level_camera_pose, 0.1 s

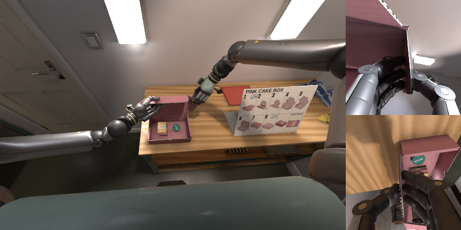R 123 488 458, -49 86 -12, 7 -10 -99, 0, tips 0 -11 145, 23 5 147, 0 5 147, -23 4 147. L -80 445 409, 66 8 75, -1 -99 12, 0, tips 0 13 145, 23 -5 147, 0 -4 145, -23 -2 145. Base. Head -4 54. Camera 1501, 0 81 59, 100 0 0
R531622365451586488507490401000t500500500i500500500m500500500r500500500 L480611352566508575499401512000t500500500i500500500m500500500r500500500 B500500500 E500500

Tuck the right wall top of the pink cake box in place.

Rt500512495i500493497m500493497r500493497 L480610352566519572499404527000t500487494i500509496m500502499r500504498
